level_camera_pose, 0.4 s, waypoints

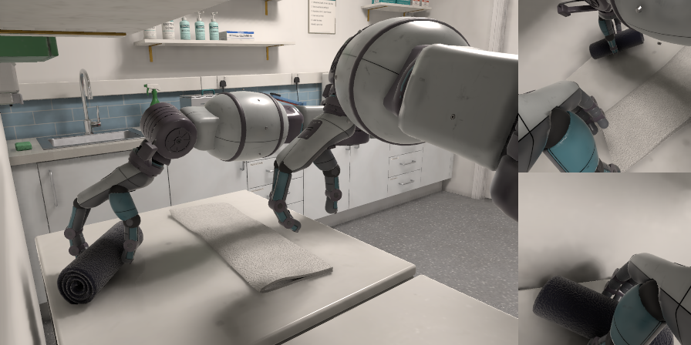R -290 310 634, -2 98 -20, -100 0 9, 61, tips 22 17 153, 30 98 154, 6 99 154. L 82 238 629, 14 99 5, 91 -14 38, 60, tips 21 -18 153, 30 -98 155, 5 -98 155. Camera 1200, -1 26 97, 100 3 0
R428577409498598480400500509061t500500500i500500500m500500500 L521560407514599505591486538060t500500500i500500500m500500500

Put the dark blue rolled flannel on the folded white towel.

R428576409498598479400500509043t500510499i500492500m500495499 L520559406513599505592486537061
